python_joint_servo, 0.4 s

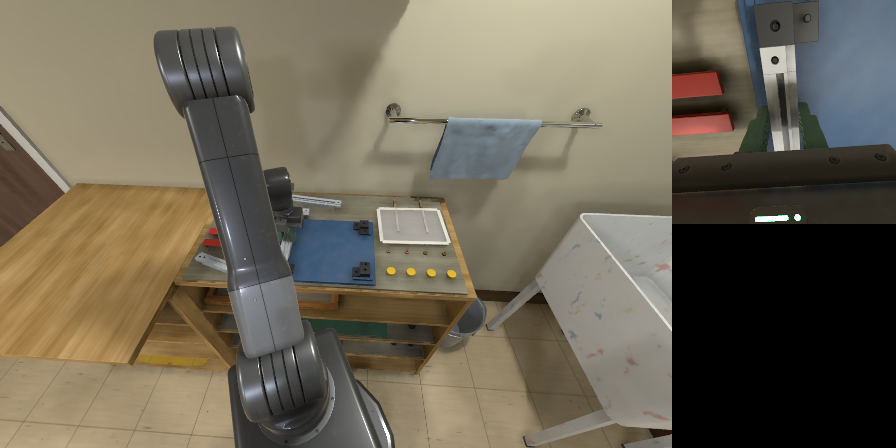R joints 4 44 99 0 36 -159, 499 -96 828, 3 0 -100, -43 -90 -1, 29. Torso joints 443. Base. Camera -94 -30 1486, 65 -26 -72, -37 -93 0
arm.servo_j([0.069, 0.762, 1.731, 0.001, 0.621, -2.770])
arm.gripper.move(0.029)
torso.move(0.443)
base.move(0.000, 0.000, 0.000)

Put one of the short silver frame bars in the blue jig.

arm.servo_j([0.063, 0.759, 1.756, -0.017, 0.571, -2.748])
arm.gripper.move(0.000)
